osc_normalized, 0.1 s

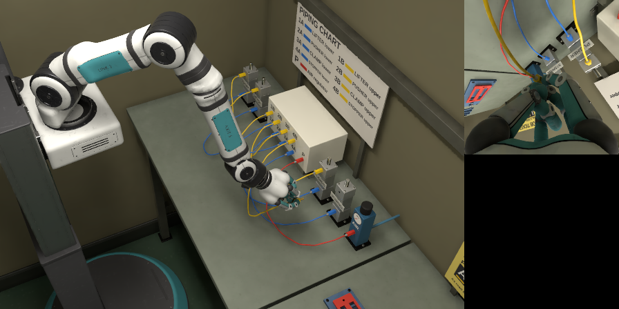R 566 -373 161, 64 -19 -74, 71 -22 67, 24, tips 0 32 89, 10 -1 145, -3 -11 124, 9 -14 107, -9 -1 145. Base. Camera -77 -1137 1398, 34 60 -73, 87 -49 0

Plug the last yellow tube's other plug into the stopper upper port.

[0.075, -0.043, 0.031, -0.001, 0.005, 0.081, 0.62, 0.000, 0.000, 0.000, 0.000, 0.000, 0.000, 0.000, 0.000, 0.000, 0.000, 0.000, 0.000, 0.000, 0.000, 0.000, 0.000, 0.000, 0.000]
